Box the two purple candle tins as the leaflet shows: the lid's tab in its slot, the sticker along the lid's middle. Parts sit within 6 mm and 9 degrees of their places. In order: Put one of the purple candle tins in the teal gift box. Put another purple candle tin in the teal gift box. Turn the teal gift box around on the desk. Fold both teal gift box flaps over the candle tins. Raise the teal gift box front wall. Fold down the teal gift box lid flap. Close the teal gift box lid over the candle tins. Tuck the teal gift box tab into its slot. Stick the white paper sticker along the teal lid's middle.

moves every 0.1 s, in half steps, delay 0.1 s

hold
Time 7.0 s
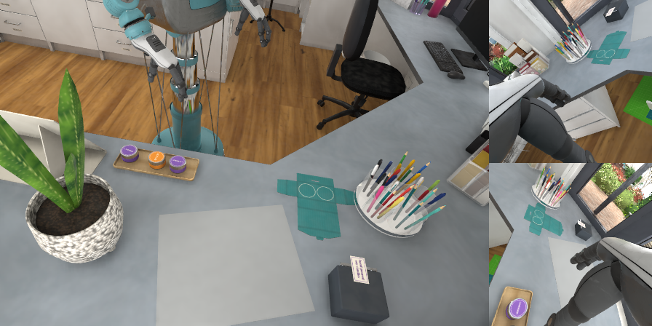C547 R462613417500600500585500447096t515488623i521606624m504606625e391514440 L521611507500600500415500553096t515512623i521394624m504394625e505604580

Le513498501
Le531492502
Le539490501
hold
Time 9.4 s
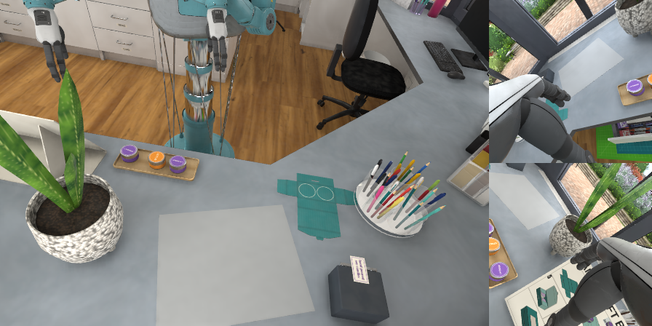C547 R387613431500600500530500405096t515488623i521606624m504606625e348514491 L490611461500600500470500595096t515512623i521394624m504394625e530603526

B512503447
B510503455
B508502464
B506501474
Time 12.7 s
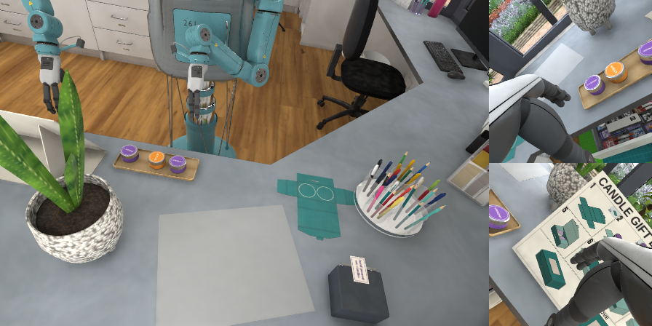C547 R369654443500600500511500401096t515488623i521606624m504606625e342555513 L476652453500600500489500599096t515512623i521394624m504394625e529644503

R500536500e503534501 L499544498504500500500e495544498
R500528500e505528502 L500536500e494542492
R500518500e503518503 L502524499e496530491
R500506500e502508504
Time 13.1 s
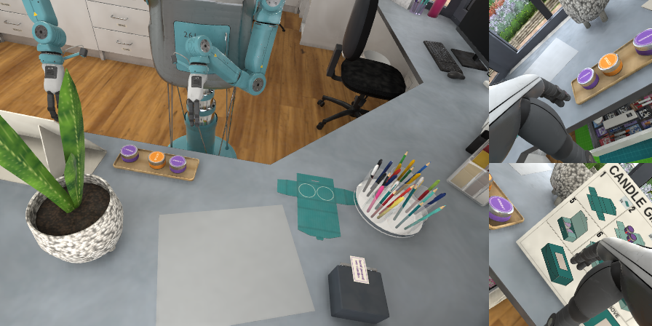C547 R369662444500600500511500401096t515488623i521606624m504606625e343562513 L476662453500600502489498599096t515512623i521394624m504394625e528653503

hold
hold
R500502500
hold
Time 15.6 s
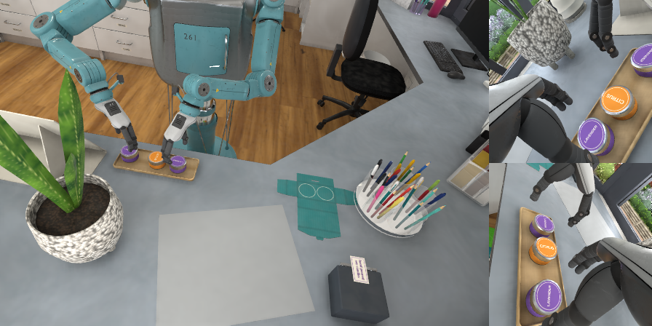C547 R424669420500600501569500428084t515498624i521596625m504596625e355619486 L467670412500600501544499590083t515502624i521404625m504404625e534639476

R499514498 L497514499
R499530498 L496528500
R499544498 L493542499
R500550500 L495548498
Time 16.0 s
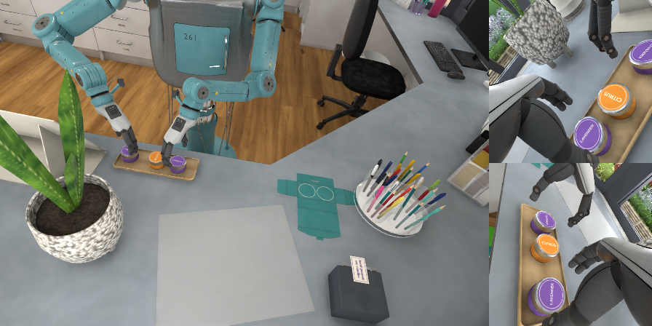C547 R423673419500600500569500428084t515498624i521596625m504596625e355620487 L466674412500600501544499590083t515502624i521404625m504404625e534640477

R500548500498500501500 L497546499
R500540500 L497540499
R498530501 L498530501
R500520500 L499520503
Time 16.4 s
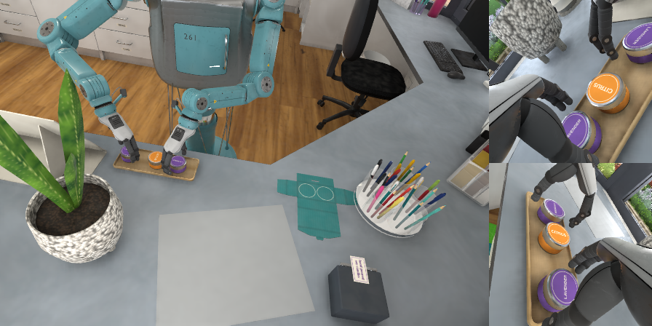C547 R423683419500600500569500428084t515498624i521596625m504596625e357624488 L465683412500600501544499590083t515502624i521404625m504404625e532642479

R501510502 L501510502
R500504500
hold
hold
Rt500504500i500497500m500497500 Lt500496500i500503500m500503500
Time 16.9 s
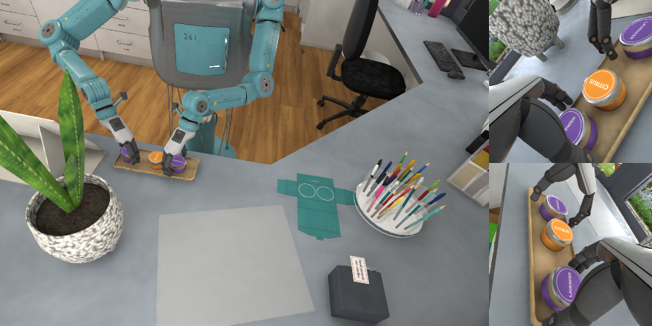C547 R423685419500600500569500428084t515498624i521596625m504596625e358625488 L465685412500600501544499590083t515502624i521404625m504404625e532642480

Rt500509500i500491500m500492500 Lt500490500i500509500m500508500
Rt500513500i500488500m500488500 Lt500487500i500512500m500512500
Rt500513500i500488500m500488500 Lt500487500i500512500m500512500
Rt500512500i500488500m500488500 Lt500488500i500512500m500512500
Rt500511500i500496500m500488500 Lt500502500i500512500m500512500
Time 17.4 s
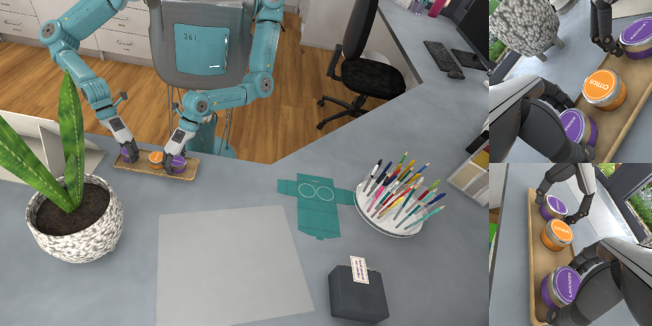C547 R423685419500600500569500428059t515510624i521584625m504584625e358625488 L465685412500600501544499590059t515490624i521416625m504416625e532642480

Rt500501500m500501500 Lt500499500i500501500m500500499
Rt501507499i500495499m500502499 Lt500490499i500501499m500499499
Rt501514498i500491499m500499499 Lt501480498i500502499m500499499
Rt501515498i500490499m500497499 Lt501484498i500506499m500503499
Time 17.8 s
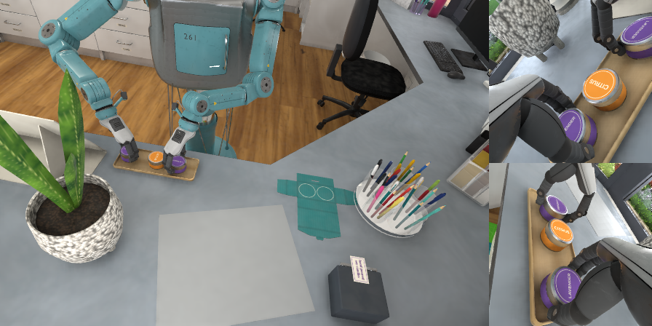C547 R423685419500600500569500428054t515512624i521581625m504580625e358625488 L465685412500600501544499590052t515488624i521422625m504420625e532642480

Rt501516498i499487499m500494499 Lt501485498i500511499m500508499
Rm500494499 Lm500509499
Lt500485498
Rt501516498
hold
R500498500 L500498500
R500492500 L500482500
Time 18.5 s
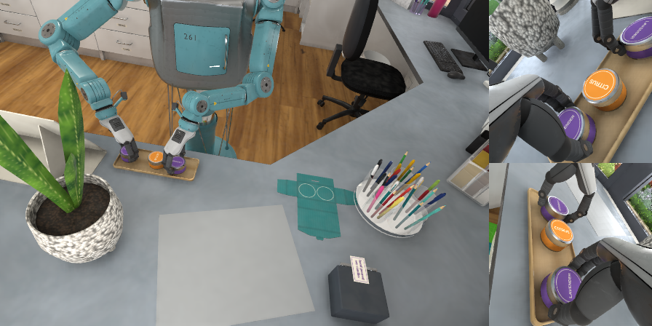C547 R423685419500600500569500428051t515514624i521581625m504579625e358625488 L465685412500600501544499590050t516486624i522422625m504419625e532642480

R500482500 L502462499
R501468502 L505442502
R503458503 L514430507499500498500
R504454500 L543440519
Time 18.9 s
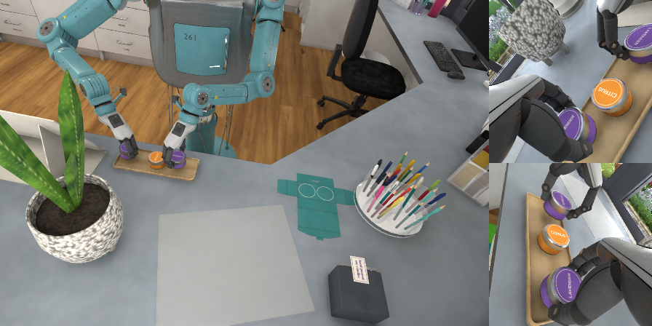C547 R423680420500600500569500428051t515514624i521581625m504579625e357623488 L466676412500600500544500590050t516486624i522422625m504419625e533641479

R507456501500502500500 L575458529500498500500
R517460504500504500500 L594478536500496500500e585514525
R527462506500506500500 L596488537500496500500
R539472510502506499500 L597494539
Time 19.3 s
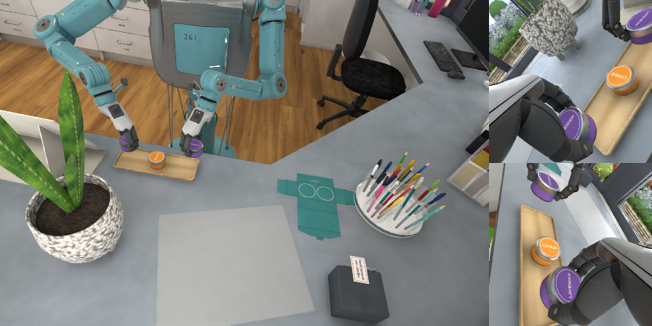C547 R426671420500600500568500427051t515514624i521581625m504579625e356621487 L482668419500600499542501591050t516486624i522422625m504419625e545643481

R549480512500508500500 L599494538502498499500
R554486514500510500500 L603492537502496499500
R554488514500510500500 L604490536502496499500
R554488514500510500500 L602490535502496499500
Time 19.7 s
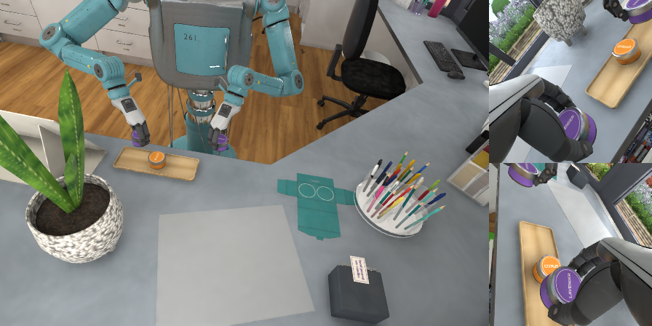C547 R436667423500600500563500422051t515514624i521581625m504579625e361625483 L503666427500600499540501592050t516486624i522422625m504419625e563644491

R553488512500510500500 L597492535
R543490510500508500500 L577494528502498499500
R531494506500506500500 L554496519
R515496504 L527498508
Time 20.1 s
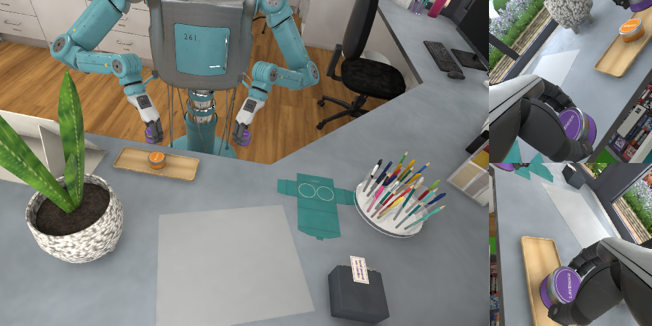C547 R445665425500600500558500419051t515514624i521581625m504579625e368631479 L520664433500600500539500592050t516486624i522422625m504419625e579640502

R505498502 L510500502
hold
hold
B502502503
B507509510
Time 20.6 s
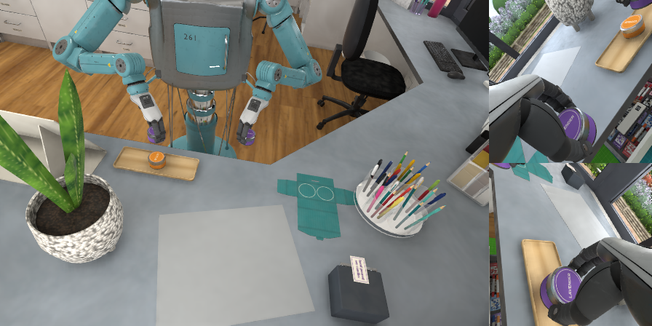C547 R447664426500600500557500418051t515514624i521581625m504579625e370632478 L524664434500600500538500592050t516486624i522422625m504419625e582639504

B515518520
B523527530
B529535538
B534541544
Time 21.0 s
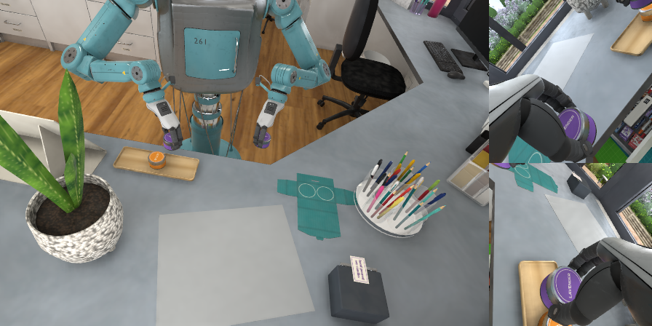C547 R466665417500600500563500422051t515514624i521581625m504579625e382632467 L541664431500600500531500595050t516486624i522422625m504419625e592639505

B537546549
B539548552
B539548553
B537547551
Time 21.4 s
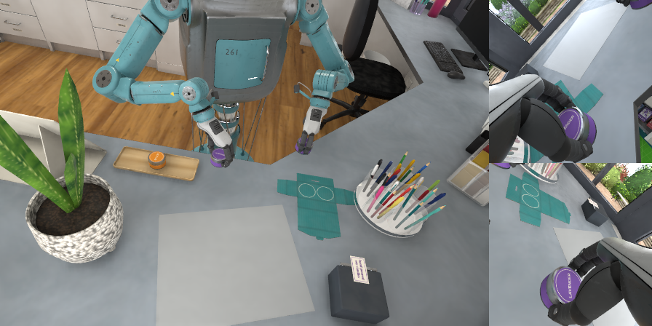C547 R508665404500600500574500433051t515514624i521581625m504579625e416632441 L580664429500600500516500599050t516486624i522422625m504419625e618639510

B534543547
B530537541
B525530533
B518522524
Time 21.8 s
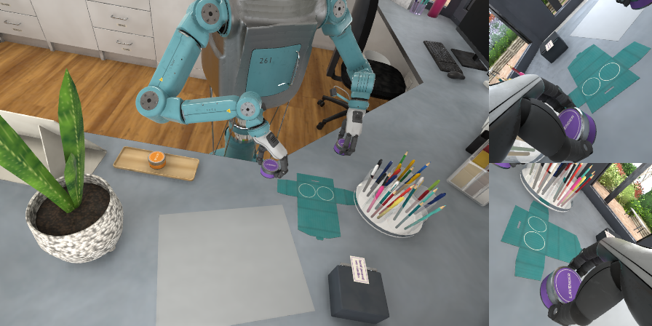C547 R547665398500600500583500444051t515514624i521581625m504579625e452632421 L615664433500600500503500600050t515486624i522422625m504419625e642639519

B511513514
hold
hold
hold
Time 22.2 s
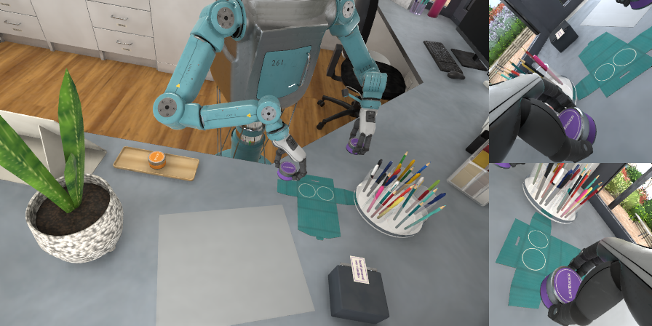C547 R557665397500600500585500447051t515514624i521581625m504579625e466632415 L624664435500600500499500600050t516486624i522422625m504419625e650639523

hold
hold
hold
hold
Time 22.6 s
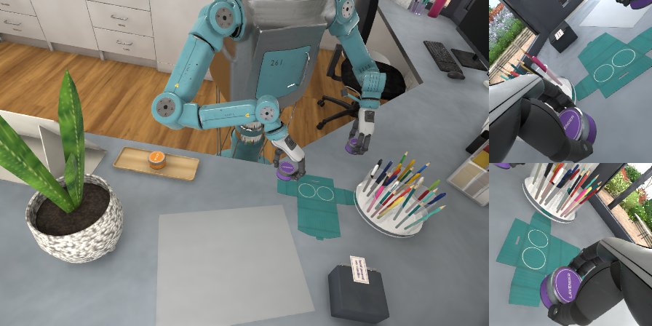C547 R557665397500600500585500447051t515514624i521581625m504579625e465632415 L623664435500600500499500600050t516486624i522422625m504419625e650639522

R518504501 Lt501484498i498510499m501507499
R540510502
R560518503500498500500
R573522504
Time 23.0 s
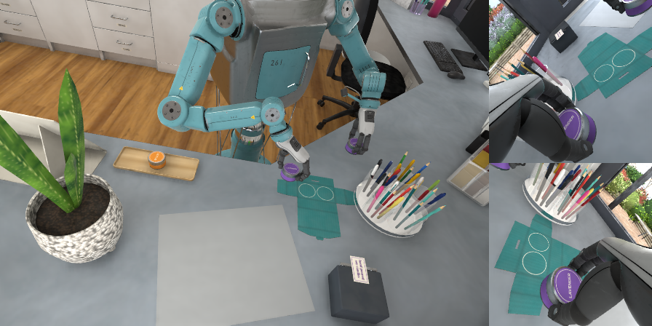C547 R562666397500600500585500447051t515514624i521581625m504579625e469634415 L623664435500600500499500600050t516486624i520422625m504420625e650639522

R580524505
R579526506498498501500
R562520504
R543514504499498498500
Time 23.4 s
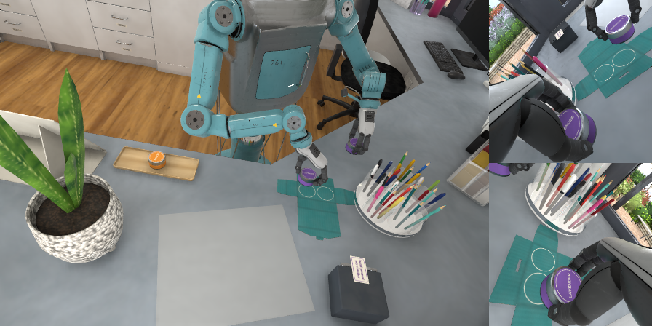C547 R578672399499600500586501448051t515514624i521581625m504579625e485639415 L623664435500600501499499600050t516486624i520422625m504420625e650639522

R522506501
hold
hold
hold
hold
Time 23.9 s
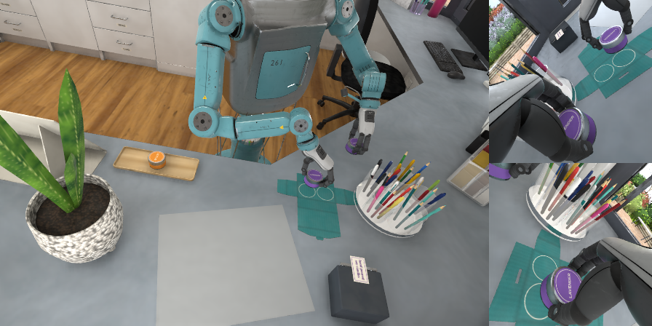C547 R583673399500600500586500449051t515514624i521581625m504579625e491640416 L623664435500600500499500600050t516486624i520422625m504420625e650639522

hold
R498500501
hold
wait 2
R497516499
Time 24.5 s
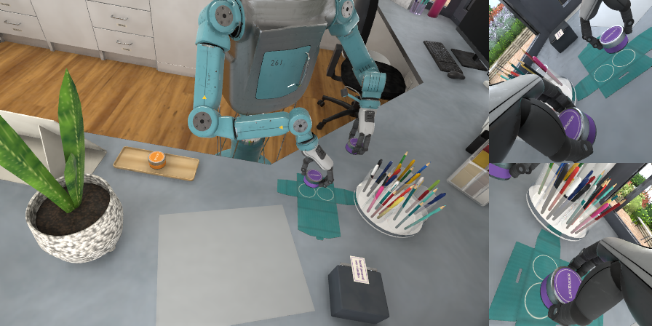C547 R582673399500600500586500449051t515514624i521581625m504579625e490640416 L623664435500600500499500600050t516486624i520422625m504420625e650639522

R497532497
R497540497
R497540499
R498536501
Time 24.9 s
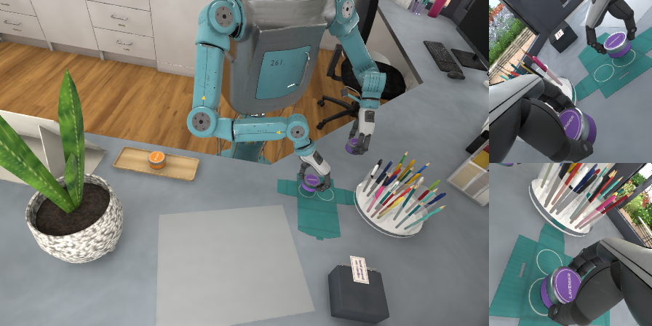C547 R582680398500600500586500449051t515514624i521581625m504579625e489641418 L623664435500600500499500600050t516486624i520422625m504420625e650639522

R498528501
R500520500
R500514500
hold
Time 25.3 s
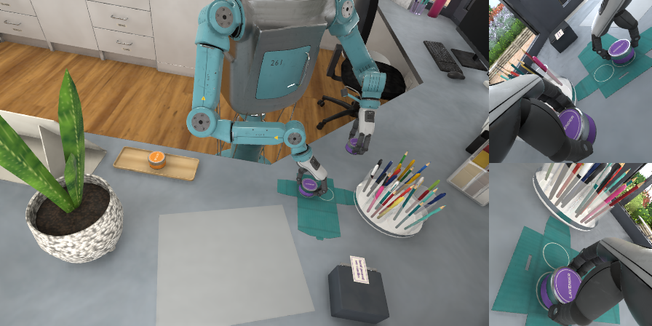C547 R582685398500600500586500449051t515514624i521581625m504579625e488643419 L623664435500600500499500600050t516486624i520422625m504420625e650639522

hold
Rt500512499i499491499m501497500 L485506480500502500500t500484498
R500498500t500504500i500497500m500499500 L469512457500506500500
R500484500t500499500i500501500m500501500 L455516435500508500500
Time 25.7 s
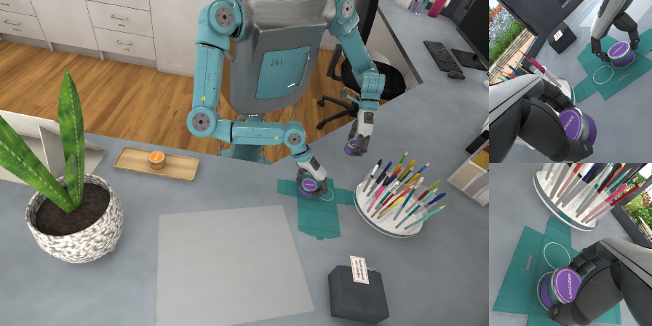C547 R582686398500600500586500449052t515513624i521581625m504579625e488643420 L621665432500600501500499600050t515486624i520422625m504420625e649639521

R500464500t500499500i500501500m500501500 L447518421500510500500
R496442500500502500500t500499500i500502500m500502500 L444518415497512499500
R484434498501506502500t500498500i500502500m500503500 L443518413497512499500
R456442488500514504500t500495500i500506500m500506500e476480480 L445518412498512501500
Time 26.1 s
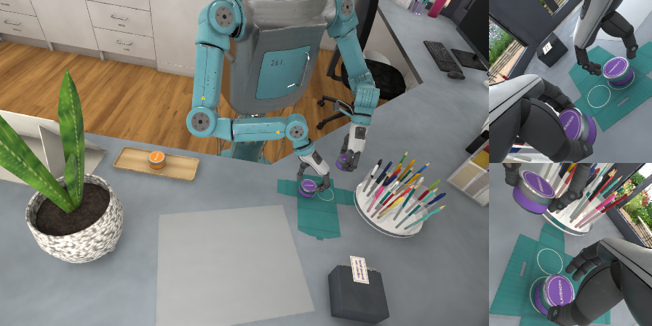C547 R581677398500600500585500448055t515511624i521583626m504581625e489642418 L610669415500600500508500600050t515486624i520422625m504420625e641642505

R428458479497524508500t500490500i500510500m500511500 L444518415498510501500
R413470474498530510500i500508500 L454516433498508501500
R409476476498530510500i500504500 L467510453497506499500
R407478475498532510500 L484504477
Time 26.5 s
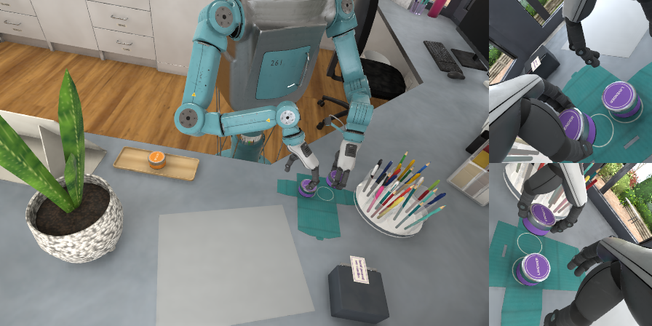C547 R565668394495600498575503434075t515502624i521592626m504591625e481638415 L600673399500600500515500599050t515486624i520422625m504420625e631641489

R406480473498532510500
R406480473498532510500
R411482475498530510500 L500500500
R430486478498524510500
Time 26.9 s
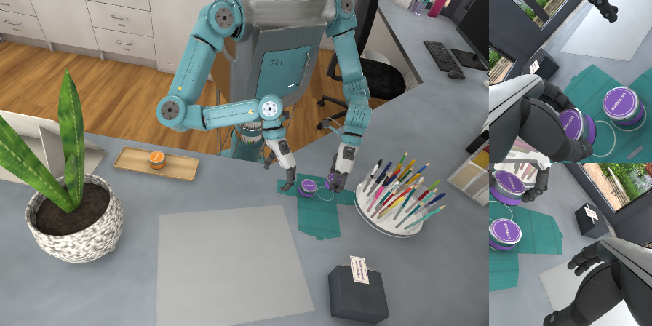C547 R545663388488599498557505418076t515501624i521592626m504592625e468635416 L599673397501600500516500599050t515486624i520422625m504420625e629640487

R452490484499516507500
R475494491499508503500
hold
hold
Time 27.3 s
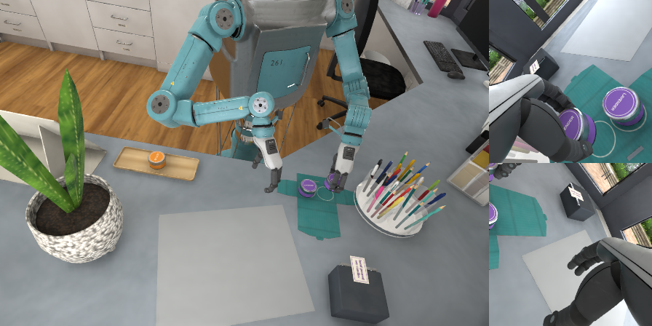C547 R536662385485599499548506413076t515501624i521592626m504592625e462632416 L599673397500600499516501599050t515486624i520422625m504420625e629640487

hold
hold
L496516502
L494532502
L493540503
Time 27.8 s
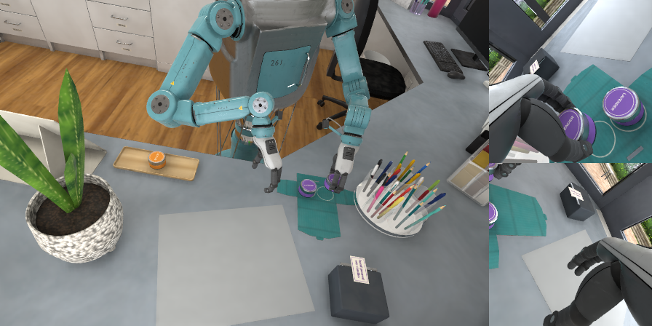C547 R536662385485599499548506413076t515501624i521592626m504592625e462632416 L599673397500600499516501599050t515486624i520422625m504420625e629641487

L493538503501502502500
L495534504
L499528503500500500500
L500520500
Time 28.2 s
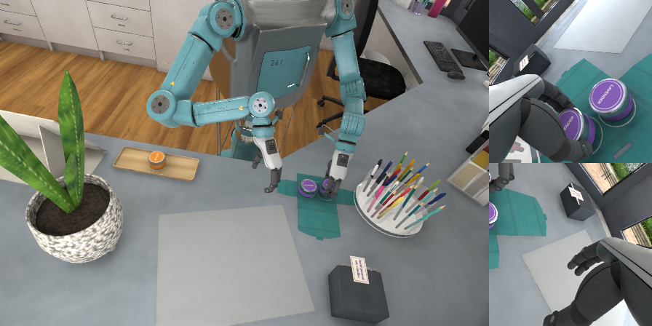C547 R536662385485599499548506413076t515501624i521592626m504592625e462632416 L597682398500600500516500599050t515486624i520422625m504420625e627643489

L499514498
hold
hold
hold
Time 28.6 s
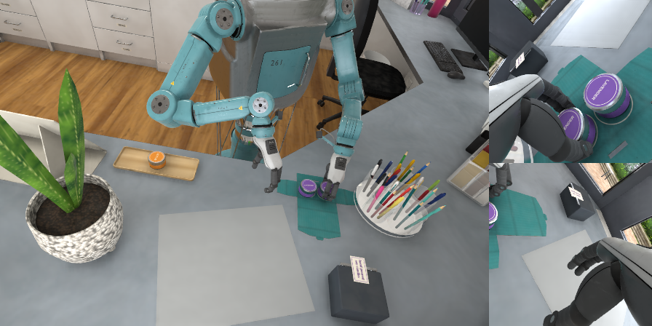C547 R536662385485599499548506413076t515501624i521592626m504592625e462632416 L597686398500600500516500599050t515486624i520422625m504420625e626644489

Lt500492499i500505499m500503499
Lt500501500i500501500m500501500
Li500499500m500499500
Lt500501500i500498500m500498500
Lt500501500i500497500m500497500
Lt500502500i500497500m500497500
Lt500508500i500491500m500492500
Lt500512500i500487500m500488500
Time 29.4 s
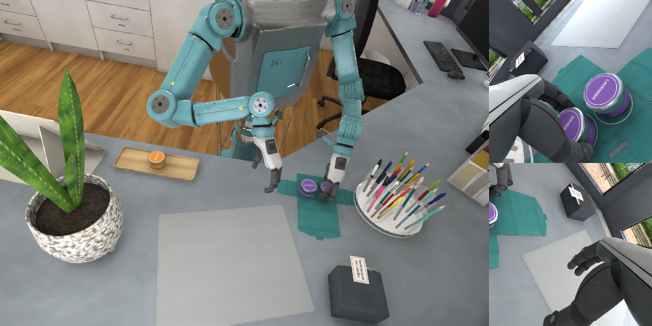C547 R536662385485599499548506413076t515501624i521592626m504592625e462632416 L597686398500600500516500599057t515490624i520418625m504416625e626644489

Lt500514500i500485500m500486500
Lm500492500
hold
hold
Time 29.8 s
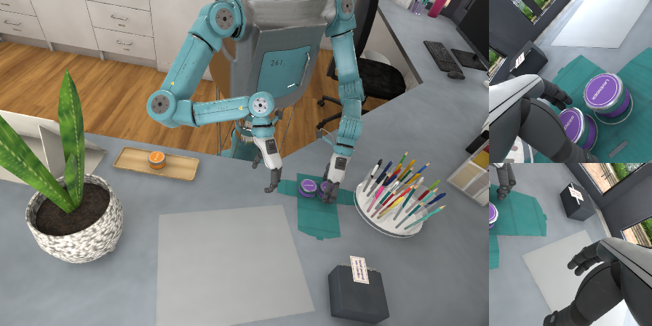C547 R536662385485599499548506413076t515501624i521592626m504592625e462632416 L597686398500600500516500599088t515505624i521401626m504402626e626644489

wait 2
L500504500i501500500
L498508501498500501500
L498512501496500500500
L500512500
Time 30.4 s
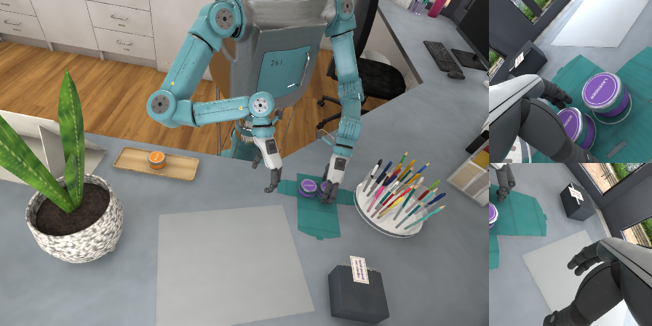C547 R536662385485599499548506413076t515501624i521592626m504592625e462632416 L597687398500600499516501599088t515505624i521401626m504402626e626644490

L502510499
hold
hold
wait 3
L498508501
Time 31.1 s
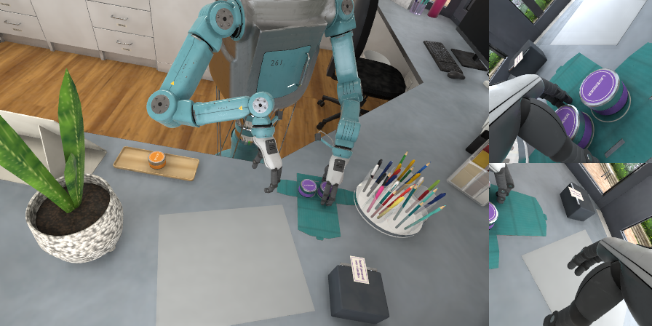C547 R536662385485599499548506413076t515501624i521592626m504592625e462632416 L597688398500600498516502599088t515505624i521401626m504402626e626645490

L500514500
L500516500
L501516502503500501500
L502514504t500498500
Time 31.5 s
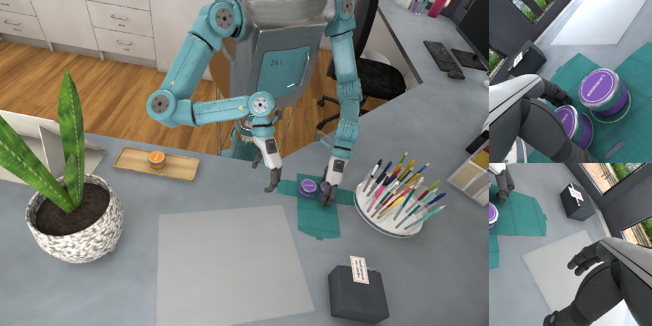C547 R536661385485599499548506413076t515501624i521592626m504592625e462632416 L597689397500600498516502599089t515507624i521401626m504403625e625645490

Lt501497500m500498500
L499512507502496499500
L498512510502492499500t501496501
L495512513502490499500
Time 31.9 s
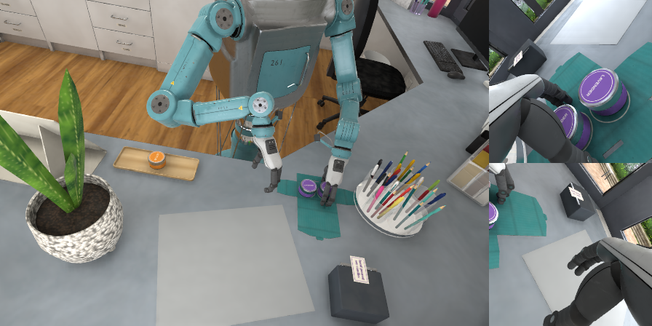C547 R536662385485599499548506413076t515501624i521592626m504592625e462632417 L597689398500600498515502599089t513505624i521401626m504401625e625645490

L493512514500488500500m500500501
L489512515501486502500t505499501
L491512515501488502500t507500501
R500500500 L492512512500492500500t507500501m501503501
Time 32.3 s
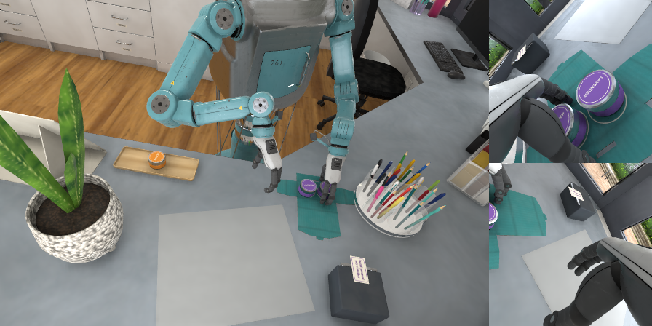C547 R536662385485599499548506413076t515501624i521592626m504592625e462632416 L595689400500600499506501600088t511503624i521401626m504398625e624647492

L497512508t506500500m501501500
Lt504496501i499503501m500502500
Lt503492501i499506501m500503500
Lt503490501i500507501m500504500
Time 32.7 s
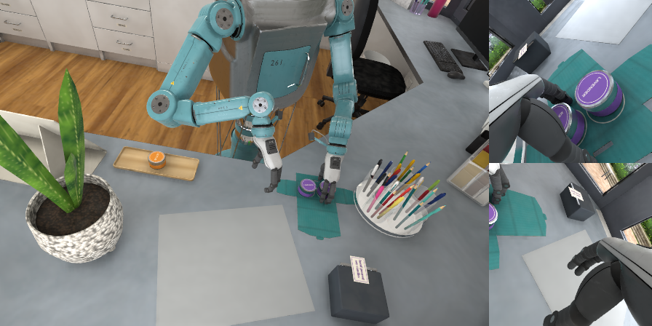C547 R536662385485599499548506413076t515501624i521592626m504592625e462632416 L595689400501600499504501600087t512503625i521403626m504399625e623647493

L499514503501498502500
L499516503503498501500t503492501i500502500
L497516503t503495501i500501500
L496516506503496501500t503498501i500499500
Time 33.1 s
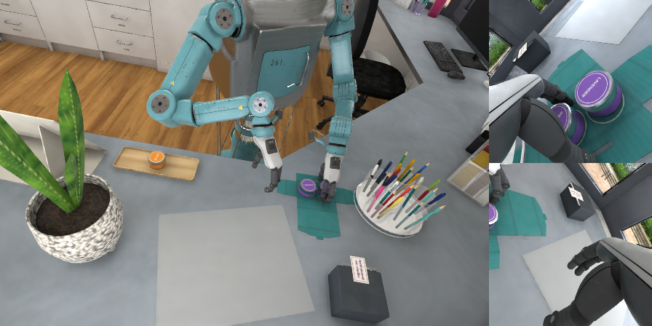C547 R536661385485599499548506413076t515501624i521592626m504592625e462632416 L595689401500600499504501600082t512501625i521407626m504401625e623647492

L495516509503492501500t503500501i500498500
L494516511502492499500t504501500i500497499m500501500
L493516514502492499500t505502500
L493516514503490501500t505501500
